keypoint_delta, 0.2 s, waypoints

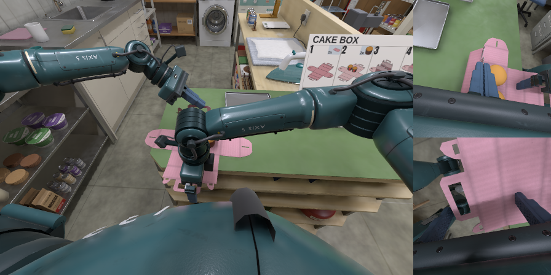R -27 436 221, 0 100 1, 13 -1 99, 109. L -19 322 415, 76 64 -9, -12 1 -99, 0. Base. Head 12 49. Camera 1329, 0 76 65, 100 0 0

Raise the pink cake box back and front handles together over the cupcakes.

R501503502500498493500501502 L500501501501500502499501494 B500500500 E500500
